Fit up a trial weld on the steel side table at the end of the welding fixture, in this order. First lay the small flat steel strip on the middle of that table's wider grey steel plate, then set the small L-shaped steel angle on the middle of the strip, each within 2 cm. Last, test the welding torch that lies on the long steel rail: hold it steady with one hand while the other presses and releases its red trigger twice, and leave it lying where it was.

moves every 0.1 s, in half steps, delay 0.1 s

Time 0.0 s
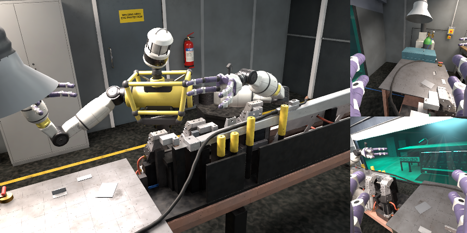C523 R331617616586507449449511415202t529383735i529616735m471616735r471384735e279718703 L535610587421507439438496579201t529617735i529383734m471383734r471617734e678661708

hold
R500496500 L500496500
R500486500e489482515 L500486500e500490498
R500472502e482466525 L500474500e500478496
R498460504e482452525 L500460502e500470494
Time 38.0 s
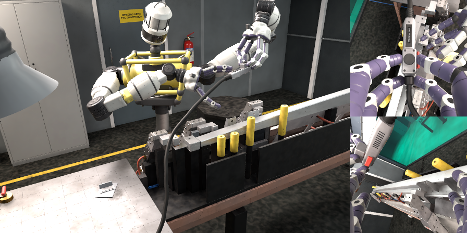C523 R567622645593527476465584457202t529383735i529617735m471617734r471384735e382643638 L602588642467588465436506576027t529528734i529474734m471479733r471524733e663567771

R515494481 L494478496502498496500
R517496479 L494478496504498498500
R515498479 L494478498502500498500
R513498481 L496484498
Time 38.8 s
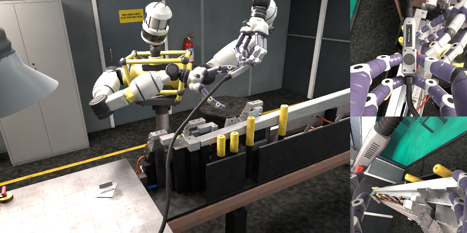C523 R573621637593527477465583457202t529383735i529617735m471617734r471384735e386640638 L601583642474592471436506576027t529528734i529474734m471479733r471524733e657556767

hold
L500494500496500504500
L502494500
R500496498
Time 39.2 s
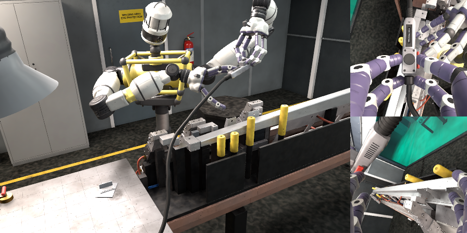C523 R573621637593527476465584457202t529383735i529617735m471617734r471384735e386641638 L601583642474592471436506576027t529528734i529475734m471479733r471524733e657556767

R502490494498500502500
R505488492
R507494489
R509498487
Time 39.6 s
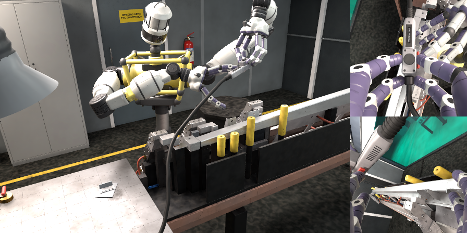C523 R574619636593528476464583457202t529383735i529617735m471617734r471384735e387638638 L601583642474592471435506576027t529528734i529475734m471479733r471524733e657556767

R507498487
R505500492
hold
hold
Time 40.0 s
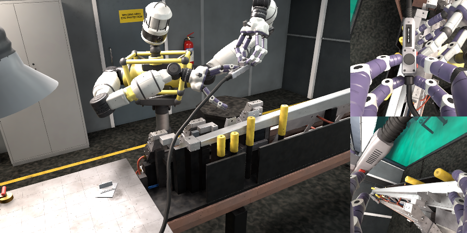C523 R575619634593527477465583456202t529383734i529617735m471617734r471384735e388638638 L601583641474592470435506576027t529527734i529474734m471479733r471524733e657556767

hold
R500500500t501501500
R494500506
R487500515
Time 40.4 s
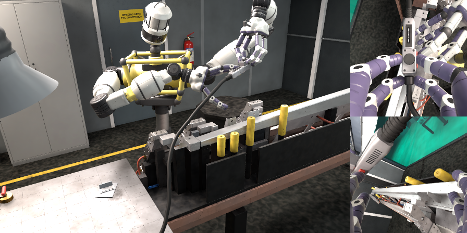C523 R575619634593527477465583456202t529383734i529617735m471617734r471384735e388638638 L601583641474592470435507576027t529527734i529474734m471479733r471524733e657556767

R481500519
R481502521
R489502515
R498500504
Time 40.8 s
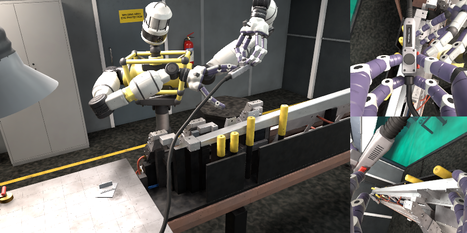C523 R572619638593527476465583457202t530383734i529617735m471617734r471384735e386640638 L601583642474592471435506576027t529528734i529475734m471479733r471524733e657556767

R510498493
R515498485
R515498483
R511498485
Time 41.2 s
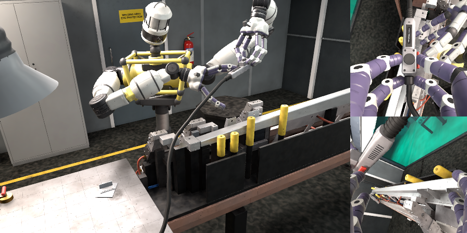C523 R573619637593528476464583457202t530383734i529617735m471617734r471384735e387639638 L601583642474592471435506576027t529528734i529475734m471479733r471524733e657556767

R507498487
R505500492e504492500
R504500496
Rt500500501 Li500535483m500528489
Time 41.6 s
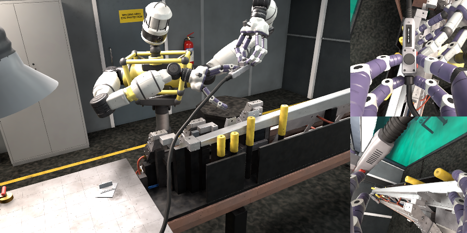C523 R575619634593527477465583456202t529383734i529617735m471617734r471384735e388638638 L601583641474592470435506576027t529527734i529474734m471479733r471524733e657556767

hold
hold
R494500506
R485500517
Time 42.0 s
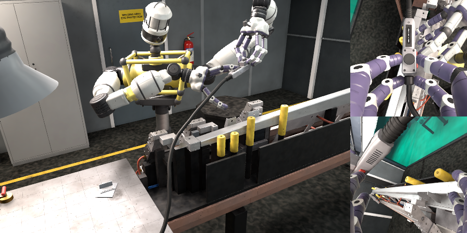C523 R575619634593527477465583456202t529383735i529617735m471617734r471384735e388638638 L601583641475592470435507576027t529527734i529474734m471479733r471524733e657556767

R472502532t501500500
R459502543 L498494502
R439500550
R421494550e440502498 L502496502
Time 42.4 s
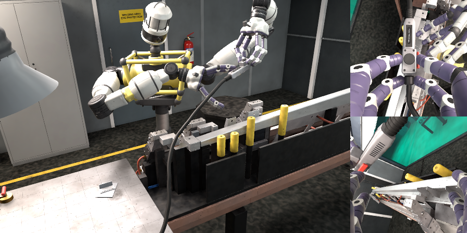C523 R570619640593527476465583457202t530383735i529617735m471617734r471384735e384640638 L601583642474592471435506576027t529528734i529475734m471479733r471524733e657556767

R405486543e424492499 L519504507496502506500
R400478531e414486502 L541516515496504506500e521538513
R402478525e408480505 L568530521495506508500e532562520
R404476525e410478508 L580538526495508510500e541584517
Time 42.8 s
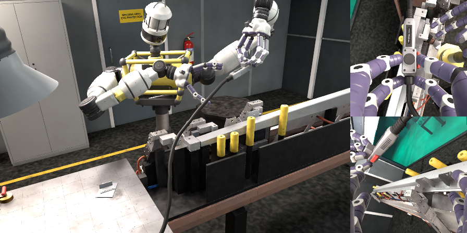C523 R550617649593526475465583457202t530383735i529617735m471617734r471384735e369641638 L605586643473592471436506577027t529528734i529475734m471479733r471524733e660560769

R405478523e411480510 L588542530495508512500e541594519
R415480520e421480514 L588542528495508510500e530580522
R423482518e429482513 L588542530497508508500e523570518
R437484517e439486512 L588542530497508508500
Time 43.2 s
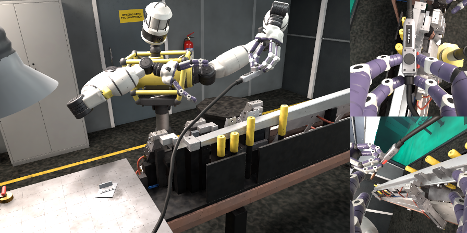C523 R530612654593527475465583457202t530383735i529617735m471617734r471384735e350639641 L623595648465589471441503581027t529528734i529475734m471479733r471524733e668579774

R453490511e455488511 L590544530499508508500
R469492508e467490508 L590542528498506506500
R484494503 L588540528498506506500
R494498502 L588542530498508506500
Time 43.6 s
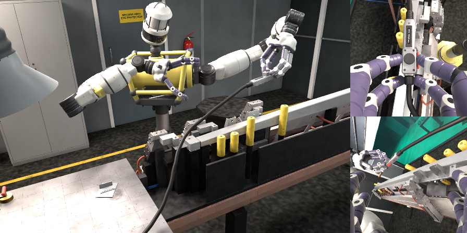C523 R520610657593527476465583457202t530383735i529617735m471617734r471384735e340637643 L642605654458586471446502584027t529528734i529475734m471479733r471524733e671592780

L590544530499508508500
L592544527499508508500e502516506
L588540528499508508500e502510502
L586540530498506506500e506518498
